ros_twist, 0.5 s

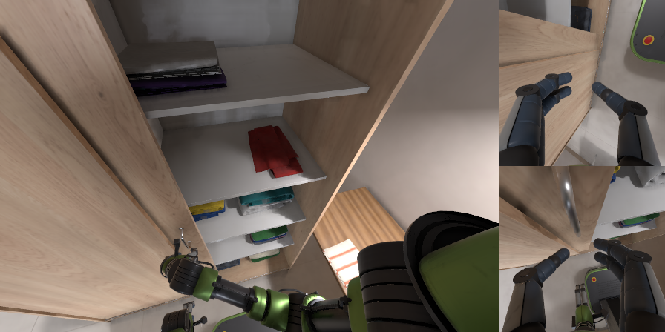R 406 171 1052, 55 -8 -83, -14 -99 0, 36, tips 0 -27 145, 12 25 146, -12 26 147. L 253 218 767, 50 0 -87, -87 0 -50, 29, tips 0 24 145, 12 -22 147, -12 -23 147. Base. Head -14 46. Camera 109 -19 1814, 68 -17 -72, -25 -97 0

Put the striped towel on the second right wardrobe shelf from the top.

right_twist: {linear: {x: -0.003, y: -0.002, z: 0.000}, angular: {x: 0.00, y: 0.00, z: 0.00}}
right_gripper: {position: 0.035}
right_thumb: {thumb_x: 0.000, thumb_y: 0.000, thumb_z: 0.000}
right_index: {index_x: 0.000, index_y: 0.000, index_z: 0.000}
right_middle: {middle_x: 0.000, middle_y: 0.000, middle_z: 0.000}
left_twist: {linear: {x: 0.000, y: 0.000, z: 0.000}, angular: {x: 0.00, y: 0.00, z: 0.00}}
left_gripper: {position: 0.029}
left_thumb: {thumb_x: 0.000, thumb_y: 0.000, thumb_z: 0.000}
left_index: {index_x: 0.000, index_y: 0.000, index_z: 0.000}
left_middle: {middle_x: 0.000, middle_y: 0.000, middle_z: 0.000}
cmd_vel: {linear: {x: 0.000, y: 0.000}, angular: {z: 0.000}}
head: {pan: 0.00, tilt: -0.01}
